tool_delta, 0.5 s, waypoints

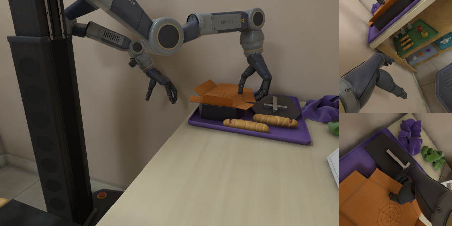R 273 243 786, -37 92 9, 90 38 -22, 31, tips 15 23 124, 21 69 125, 4 69 125, -12 69 122, -28 73 110. L -35 340 989, 0 100 0, -96 0 27, 96, tips 15 12 123, 21 -106 124, 4 -106 125, -13 -107 122, -28 -104 102. Base. Camera 1102, 1 38 93, 100 -2 0

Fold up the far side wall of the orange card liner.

R500496494462501500493t500505500i500498500m500496500r500498500l500492500 L500500500500500500500 B500500500
